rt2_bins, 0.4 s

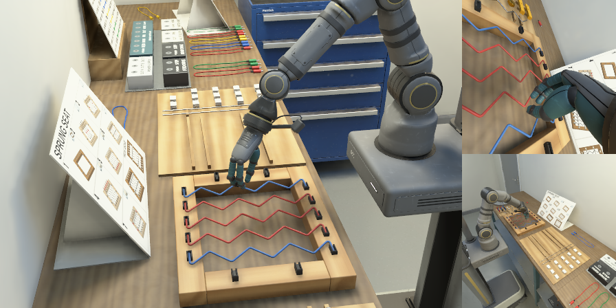R 492 141 88, 3 -6 -100, 76 65 -1, 12, tips 13 27 104, 21 51 105, 6 52 105. Base. Camera 636 1123 743, -10 -85 -51, -99 13 -2

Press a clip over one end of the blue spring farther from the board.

0 125 52 130 132 128 100 216 128 128 128 128 128 128 128 128 128 128 128 128
